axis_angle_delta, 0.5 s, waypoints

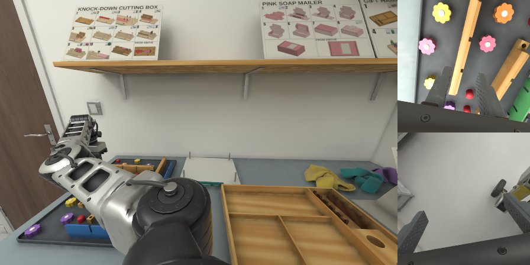R 272 -289 252, -32 -34 -88, -73 68 0, 110. L -302 669 118, 0 2 -100, 98 -22 0, 36. Base. Head 80 18. Camera 56 92 449, 17 94 -31, 98 -17 0

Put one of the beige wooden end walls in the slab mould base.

right position: 0.0 0.0 0.0
left position: -0.2 1.1 -8.0; rotation: 0.97 -0.24 -0.06 7.0; gripper: 3.6
head: -0.1 0.0
